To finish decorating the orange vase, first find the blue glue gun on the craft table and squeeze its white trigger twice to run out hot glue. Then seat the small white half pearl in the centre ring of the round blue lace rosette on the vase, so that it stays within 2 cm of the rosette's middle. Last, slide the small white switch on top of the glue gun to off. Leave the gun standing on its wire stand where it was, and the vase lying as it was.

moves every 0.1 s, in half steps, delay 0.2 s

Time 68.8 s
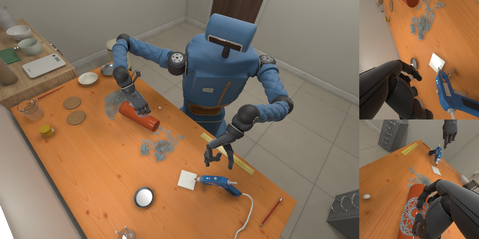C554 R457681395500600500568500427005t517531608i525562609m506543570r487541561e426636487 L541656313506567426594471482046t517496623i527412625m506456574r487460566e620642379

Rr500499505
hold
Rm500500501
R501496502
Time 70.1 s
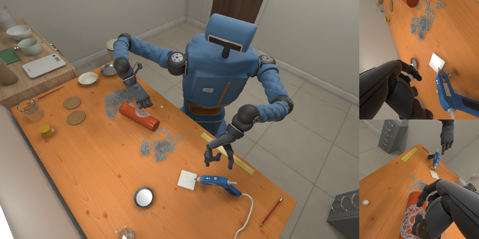C554 R460668400500600500568500427005t517531608i525562609m506544575r487540566e427636489 L541656313506567426594471482046t517496623i527412625m506456574r487460566e620642379

R501492502
hold
hold
R501494502 L503494503
R501486502e497486497 L503484505e490496506
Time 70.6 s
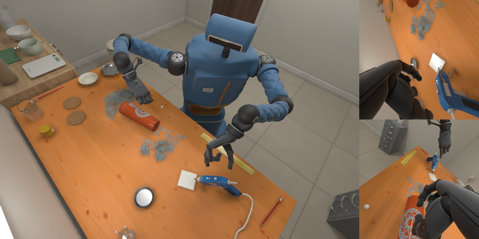C554 R460665400500600500568500427005t517531608i525562609m506544575r487540566e427636489 L541656313506567426594471482046t517496623i527412625m506456574r487460566e620642379

R503476503e496470499 L503472505e485488510
R503464505498502499500e496460501 L502460507e483476516
R503456505e492458498 L503454505498500499500e480468519
R501448504e491454493 L501448504e477460523
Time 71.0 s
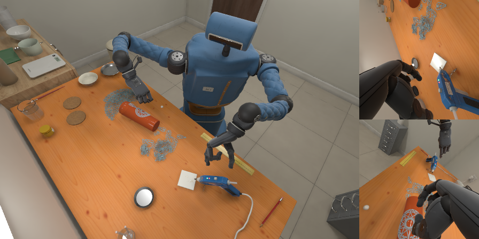C554 R460661401500600500568500427005t517531608i525562609m506544575r487540566e427631490 L541652314506567426594471482046t517496623i527412625m506456574r487460566e618639381

R501444502e490452491 L501444502e477454523
R502450501e492456491 L502450501e479456521
R501460502e491464493 L503460503e482462518
R501460502e491464493 L503460503e484462518
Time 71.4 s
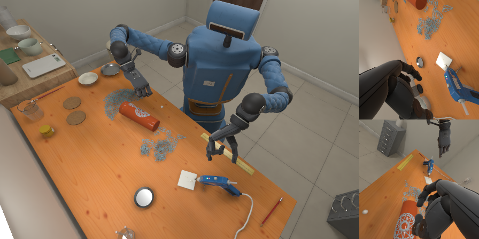C554 R460650401501600499567499426005t517531608i525562609m506544575r487540566e425621490 L541641314506566425594471482046t517496623i527412625m506456574r487460566e614629386

R501460502e493462494 L501458504e484458518
R503462503e494466492 L501462502e482460518
R504464501e493470494 L504466501e484464518
R502464501e493468494 L501464502e484462518
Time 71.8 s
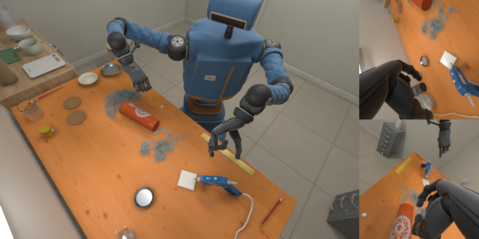C554 R460641401501600500567499426005t517531608i525562609m506544575r487540566e424613489 L541632314506566425594471482046t517496623i527412625m506456574r487460566e611620389

R501462502e493468494 L501462504e482460518
R501460502e494468492 L503462503e482460518
R501462502e494468492 L503462503e482458518
R504464501e494466492 L503464503e480458519
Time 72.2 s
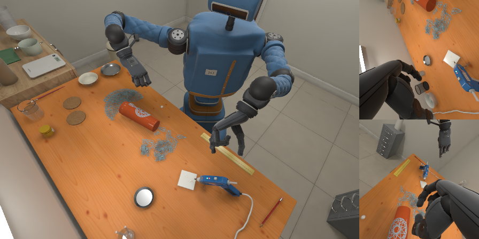C554 R460634401501600499567499426005t517531608i525562609m506544575r487540566e423605489 L541625314506566425594471482046t517496623i527412625m506456574r487460566e609612393

R502458501e494462492 L503458503e478450521
R501456502e496462493 L501456502e477446523
R501458502e496466493 L501460502e476450520
R502466501e496470493 L504468501e478456519
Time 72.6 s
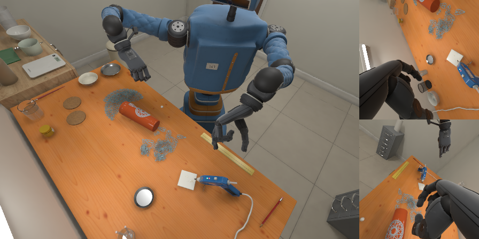C554 R460626401501600499567499426005t517531608i525562609m506544575r487540566e423597488 L541617314506566425594471482046t517496623i527412625m506456574r487460566e605601397

R504464501e496468493 L503464503e478452521
R504460501e496464493 L503462503e475446522
R501460502e496462493 L503462505e470440525
R501466502e497460495 L503468503e470440527
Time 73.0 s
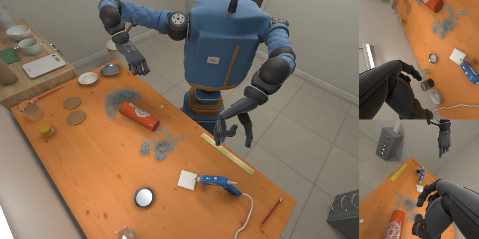C554 R460617401501600500567499426005t517531608i525562609m506544575r487540566e422589488 L541608313506566426594471482046t517496623i527412625m506456574r487460566e601591401

R502476501e497466495 L503478505e473446523
R502488501e498480493 L505490505502500501500e479466517
Re502494494 L505498504e488486507
R504496501502500501500
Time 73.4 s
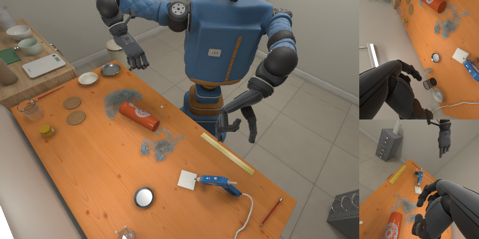C554 R460613400501600499567499426005t517531608i525562609m506544575r487540566e421582488 L541603313506567426594471482046t517496623i527412625m506456574r487460566e596580406

hold
hold
R501496504
R503512505
